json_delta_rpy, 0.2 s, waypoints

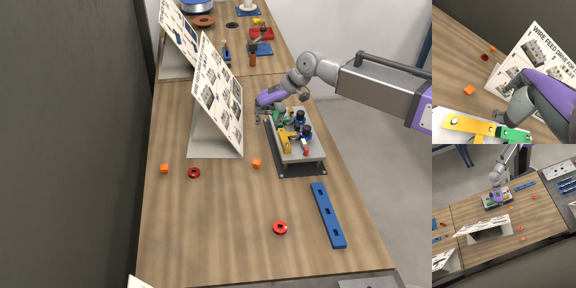R 508 -569 132, 0 1 -100, 93 -36 0, 23, tips 15 19 122, 15 76 123, 6 36 87, -8 32 78, -18 32 70. Base. Camera 815 267 834, -12 -74 -67, -98 20 -5

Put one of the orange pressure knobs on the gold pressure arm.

{"arm": {"position": {"x": 13.9, "y": 17.5, "z": 0.0}, "rotation": {"roll": 0.0, "pitch": 0.0, "yaw": -3.1}, "grip": 0.25, "thumb": {"thumb_x": 0.2, "thumb_y": 0.6, "thumb_z": 0.2}, "index": {"index_x": 0.1, "index_y": -0.4, "index_z": -0.1}, "middle": {"middle_x": 0.0, "middle_y": -0.7, "middle_z": -0.3}, "ring": {"ring_x": 0.0, "ring_y": 0.1, "ring_z": -0.3}, "little": {"little_x": 0.7, "little_y": -0.1, "little_z": -0.8}}, "base": {"forward": -0.1, "left": 0.6, "turn_left": 0.0}}
